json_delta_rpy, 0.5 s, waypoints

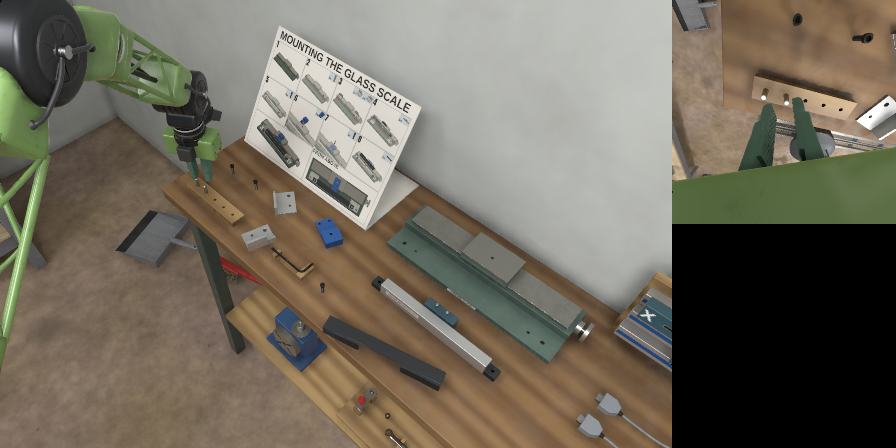R 970 145 940, 0 0 -100, 8 -100 0, 23. Base. Camera 255 -418 1851, 59 20 -78, 32 -95 0

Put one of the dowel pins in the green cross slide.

{"arm": {"position": {"x": -1.0, "y": -3.5, "z": -36.4}}}
